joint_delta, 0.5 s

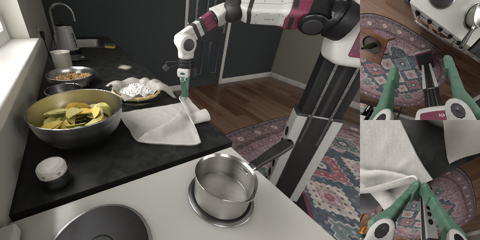R joints -45 89 59 -62 60 36, 154 -635 62, -3 4 -100, -100 0 3, 1. L joints 113 5 8 -156 115 -158, 527 -20 381, 0 0 -100, 0 -100 0, 100. Torso joints 850. Camera 906 -442 398, -82 -23 -52, -30 95 5

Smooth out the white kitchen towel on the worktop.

R540452495439479510499 L502500494500497498500
